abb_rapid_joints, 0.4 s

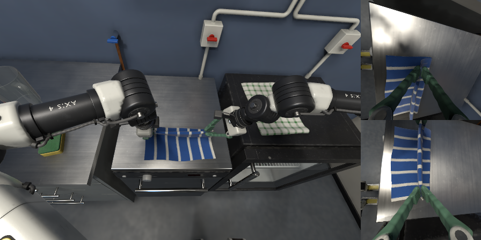R joints 135 11 -97 98 -58 -1 -103, 584 84 915, 18 43 -88, 95 16 27, 2. L joints 151 49 -113 119 -73 -2 68, 584 329 911, 28 0 -96, 96 0 28, 2. Torso joints 320. Camera 258 252 1498, 54 -7 -84, -2 -100 7
T_ROB_R: MoveAbsJ [135.5,10.6,-96.8,98.5,-57.6,-0.9,-103.0], vmax, fine, tool0;
T_ROB_R: g_MoveTo 1.8;
T_ROB_L: MoveAbsJ [150.7,49.1,-113.4,118.7,-73.0,-2.3,68.2], vmax, fine, tool0;
T_ROB_L: g_MoveTo 2.0;
Set_torso [320.1];

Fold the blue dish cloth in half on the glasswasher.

T_ROB_R: g_MoveTo 0.0;
T_ROB_L: g_MoveTo 0.0;
